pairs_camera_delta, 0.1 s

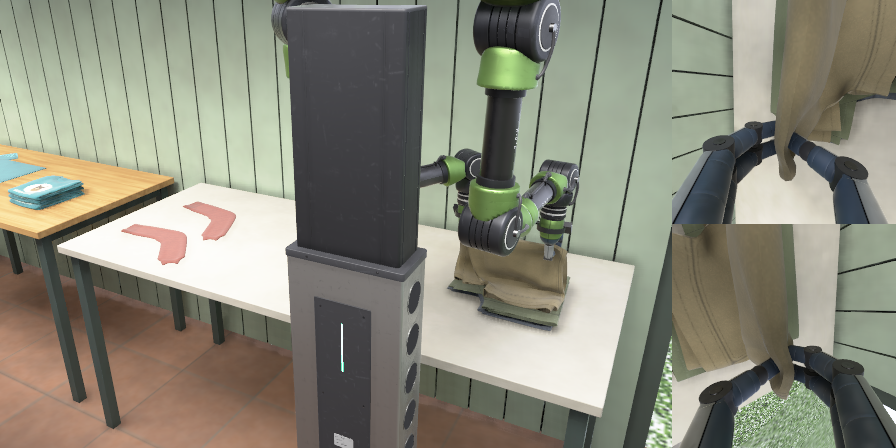R 566 67 1560, 29 55 78, 38 -82 43, 2, tips 0 -10 142, 12 10 144, -12 9 145. L 388 31 1649, 33 55 77, -38 82 -42, 3, tips 0 9 142, 12 -12 145, -12 -11 145. Base. Camera 856, -2 -92 -39

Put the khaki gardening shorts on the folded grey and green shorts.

R: position x=+11 y=+7 z=+22 rotation rx=-2.0 ry=-0.4 rz=+1.1 grip=-2 thumb thumb_x=+0 thumb_y=+17 thumb_z=-9 index index_x=+0 index_y=-14 index_z=-6 middle middle_x=+0 middle_y=-14 middle_z=-7 | L: position x=+11 y=+6 z=+23 rotation rx=-1.9 ry=-1.1 rz=+1.4 grip=-3 thumb thumb_x=+0 thumb_y=-18 thumb_z=-9 index index_x=+0 index_y=+16 index_z=-7 middle middle_x=+0 middle_y=+16 middle_z=-7 | base forward=+0 left=+0 turn_left=+0.0
